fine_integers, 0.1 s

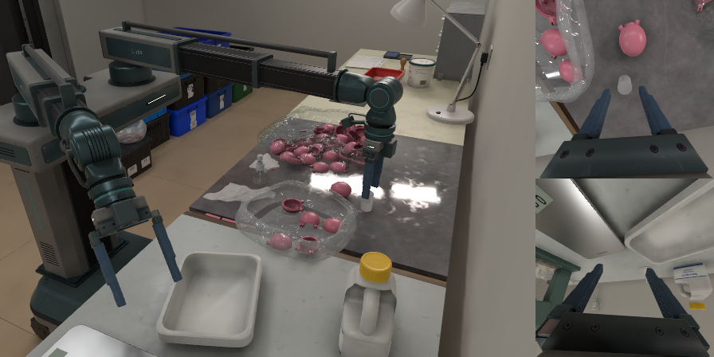R 632 -508 125, 58 -34 -74, 51 86 1, 80. L 867 35 63, 0 0 -100, 16 99 0, 52. Camera 1004 -882 602, -36 79 -50, 91 41 0
63186,-50838,12477,6371,23357,-2369,8000,86740,3472,6316,-2527,-31265,-9,5200

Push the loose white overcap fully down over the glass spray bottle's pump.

63121,-50839,10071,6325,23186,-2419,8000,86676,3467,3508,-2526,-31264,-7,5200
